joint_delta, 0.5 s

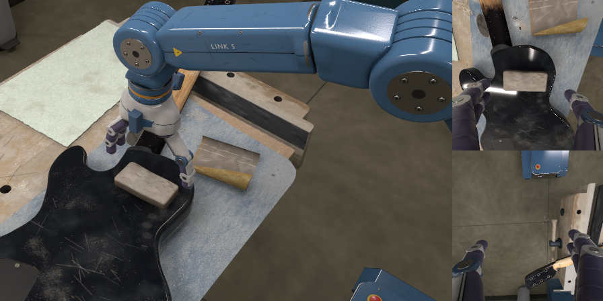R joints 135 0 59 0 -75 -90, 661 -225 215, 0 0 -100, 0 100 0, 126, tips 0 -75 146, 12 74 147, -12 74 147. L joints 125 18 53 -11 -69 -7, 670 394 133, 2 0 -100, -100 -8 -2, 121, tips 0 70 145, 12 -68 147, -12 -68 147. Torso joints 742. Camera 325 786 739, 32 -59 -74, -82 -56 9

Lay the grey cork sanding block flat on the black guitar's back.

R498500497500499500500 L608506613465498531501t500500500i500500500m500500500
